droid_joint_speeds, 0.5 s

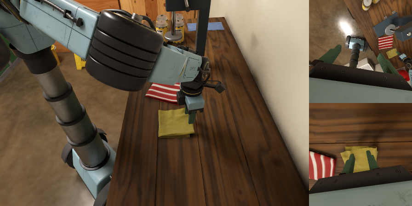R joints 14 88 -51 104 78 -55 52, 283 -509 947, 0 0 -100, -55 -84 0, 36. L joints 123 10 -96 78 -58 97 -111, 422 -1 1375, 0 0 -100, 0 -100 0, 110. Torso joints 459. Camera -87 -791 1484, 43 55 -71, 74 -67 -7

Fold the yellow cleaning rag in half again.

[0.01, -0.14, 0.02, -0.18, -0.02, -0.05, 0.26, 0.68, 0.00, 0.00, 0.00, 0.00, 0.00, 0.00, 0.00, 0.00, 0.000]
